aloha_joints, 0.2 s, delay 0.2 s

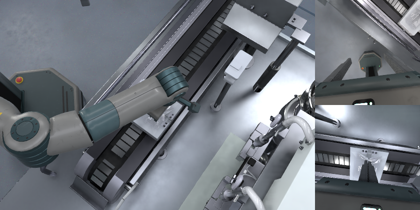R joints 103 43 -108 68 -71 88 -113, 702 -385 153, -10 10 -99, -71 -71 0, 2. L joints 105 13 -72 96 -72 109 -92, 522 -8 348, 0 0 -100, 0 -100 0, 128. Torso joints 700. Camera 646 -701 1053, 6 35 -93, 99 -15 1
[1.838, 0.231, -1.255, 1.678, -1.257, 1.905, -1.599, 1.00, 1.798, 0.749, -1.884, 1.179, -1.233, 1.539, -1.966, 0.02, 0.700]

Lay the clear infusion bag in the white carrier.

[1.838, 0.231, -1.255, 1.678, -1.257, 1.905, -1.599, 1.00, 1.811, 0.765, -1.893, 1.251, -1.266, 1.512, -1.913, 0.04, 0.700]
